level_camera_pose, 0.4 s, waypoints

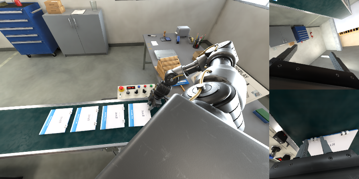R 110 670 424, -32 95 -2, 6 0 -100, 40. L -539 305 136, -80 22 56, -58 -52 -62, 110. Base. Head -46 49. Camera 689, 0 75 66, 100 0 0
R527668356468595498506500400040 L365576284420522556442448438110 B500500500 E500500

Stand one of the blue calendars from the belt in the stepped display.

R528669356468595498506500400004
